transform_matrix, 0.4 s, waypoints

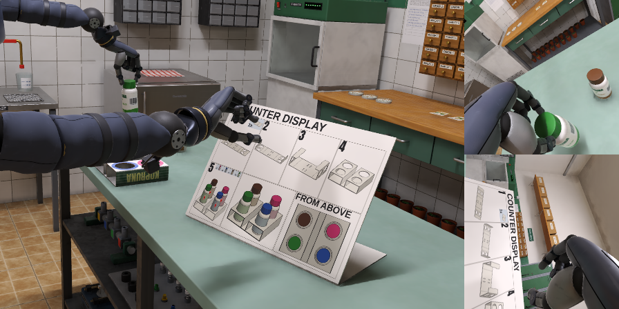R 595 -120 271, 92 18 -34, 5 83 56, 20, tips 15 22 124, 15 71 125, 6 43 74, -10 40 66, -21 39 59. L 382 686 223, 9 4 -100, -85 -51 -9, 23, tips 14 -20 124, 15 -71 125, 7 -45 63, -10 -43 56, -22 -42 51. Base. Camera 346 -1075 510, 21 94 -29, 98 -20 6
right matrix: -0.383 0.053 0.922 0.595 0.536 0.826 0.175 -0.120 -0.752 0.562 -0.345 0.271; gripper: 0.020; thumb: 0.015 0.022 0.124; index: 0.015 0.071 0.125; middle: 0.006 0.043 0.074; ring: -0.010 0.040 0.066; little: -0.021 0.039 0.059
left matrix: 0.516 -0.852 0.087 0.382 -0.857 -0.515 0.036 0.686 0.015 -0.093 -0.996 0.223; gripper: 0.023; thumb: 0.014 -0.020 0.124; index: 0.015 -0.071 0.125; middle: 0.007 -0.045 0.063; ring: -0.010 -0.043 0.056; little: -0.022 -0.042 0.051
base: 0.000 0.000 0.000

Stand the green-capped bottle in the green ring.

right matrix: -0.383 0.053 0.922 0.595 0.537 0.825 0.175 -0.121 -0.752 0.562 -0.344 0.271; middle: 0.006 0.043 0.073; ring: -0.010 0.040 0.067; little: -0.022 0.039 0.059
left matrix: 0.362 -0.899 0.247 0.336 -0.932 -0.354 0.080 0.536 0.016 -0.259 -0.966 0.192; gripper: 0.007; thumb: 0.019 -0.059 0.110; index: 0.021 -0.033 0.109; middle: 0.007 -0.044 0.063; ring: -0.010 -0.042 0.056
